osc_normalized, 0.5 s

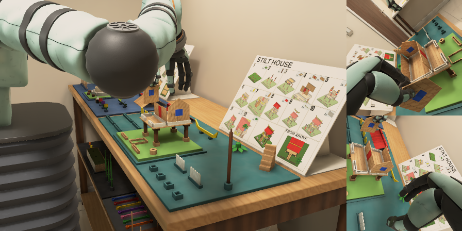R 410 -191 228, 1 1 -100, 80 60 1, 40, tips 13 13 104, 18 66 105, 3 65 106. L 464 137 177, 4 -10 -99, -32 94 -10, 0, tips 13 -33 104, 18 -44 105, 4 -44 105. Base. Camera 77 -902 388, 40 87 -28, 91 -41 0

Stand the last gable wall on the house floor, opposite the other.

[0.000, 0.000, 0.000, 0.000, 0.000, 0.000, 0.00, 0.000, 0.000, 0.000, 0.000, 0.000, 0.000, 0.000, 0.000, 0.000, 0.051, -0.182, 0.011, 0.011, 0.000, -0.375, 1.00, 0.000, 0.000, 0.000, 0.000, 0.000, 0.000, 0.000, 0.000, 0.000, 0.000, 0.000, 0.000]
